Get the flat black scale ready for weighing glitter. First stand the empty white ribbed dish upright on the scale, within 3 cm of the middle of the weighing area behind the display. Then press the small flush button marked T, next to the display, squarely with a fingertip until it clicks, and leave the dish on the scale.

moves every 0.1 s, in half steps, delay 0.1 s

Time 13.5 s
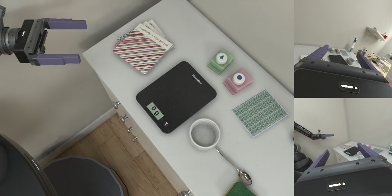C568 R495632224492507599599495509110e422601141 L451636345600507500502480402110e338570307

hold
L514506491500500502500
L536518478502500508500
L557528463503500514500
R498498502 L573532453502500520500
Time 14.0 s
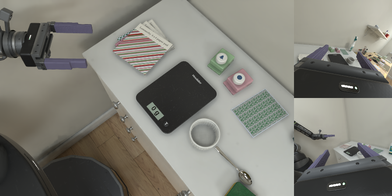C568 R496632224492507599599495509110e422601141 L456638342599511500502481402110e340570308

L580532447503500524500
L582528447506502527500
L582526447507502531500
L580526445506500534500
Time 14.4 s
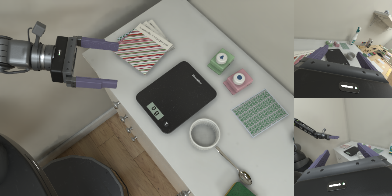C568 R495632224492507599599495509110e422601141 L475645331596529500504485401110e348569311

L580528445506500534500
L578530446506502534500
L578536446506502534500
L576538444506502534500
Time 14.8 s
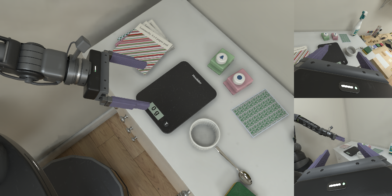C568 R496632224492507599600495508110e422601141 L493652319585552501507490401110e362569313

L572542447507502531500e602508463
L569548454506500527500e601522475
L568556458505498523500e600534488
L565560461504500520500e598540488
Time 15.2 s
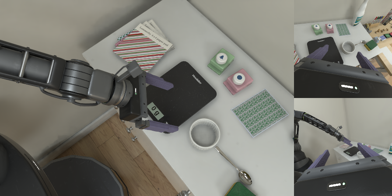C568 R496632224492507599600495508110e422601141 L509663307571571502507496400110e385571307

L558560464504500516500
L550558466503500512500
L539548473502500508500
L529538483501500506500
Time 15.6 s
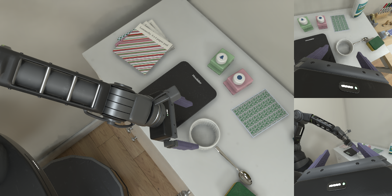C568 R496632224492507599600495508110e422601141 L521676299562579504507499400110e404580304

L516522490
L503508497
hold
hold
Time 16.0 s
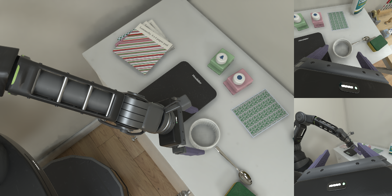C568 R496632224492507599599495509110e422601141 L525681297560580504507500400110e410585302

L498498500
hold
hold
L496496501
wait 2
L500502502
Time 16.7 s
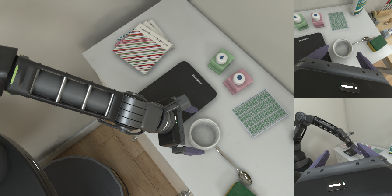C568 R496632224492507599599495509110e422601141 L525680297560580504507500400110e410585302

L513520501
L525536503
L530540504
L527536502
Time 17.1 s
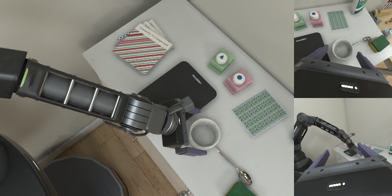C568 R496632224492507599599495509110e422601141 L529686298560580504507500400110e415590302

L521528501
L513518501
L504508501
hold
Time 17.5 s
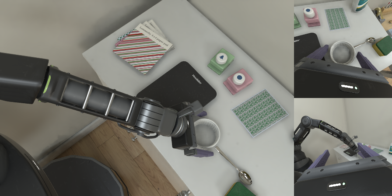C568 R496632224492507599599495509110e422601141 L533691298560580504507500400110e419594302

hold
L498498500500500500467
hold
L498498500
hold
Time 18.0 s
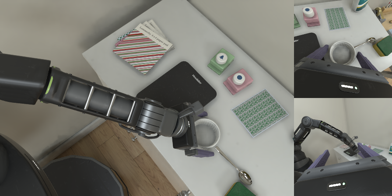C568 R496632224492507599599495509110e422601141 L533692298560580504507500400110e419595302

hold
hold
hold
hold
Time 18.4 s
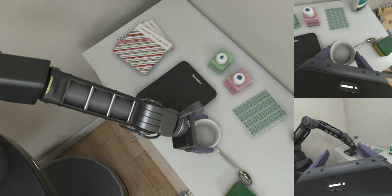C568 R496632224492507599599495509110e422601141 L533692298560580504507500400089e419595302

L498494500
L498478500
L497458503
L494450510
L492454512
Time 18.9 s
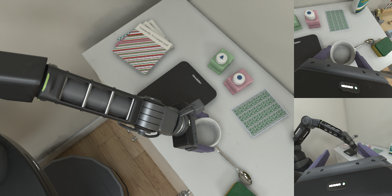C568 R496632224492507599599495509110e422601141 L533688298560580504507500400088e418593303

L494472508
L497488503
hold
hold
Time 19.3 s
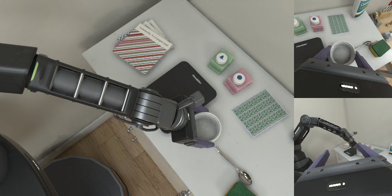C568 R496632224492507599599495509110e422601141 L532682300560580504507500400088e415591305

L484496528500494498500
L472496560500488498500e481484506
L463494580500484500500e476482512
L457496592500482502500e475482516
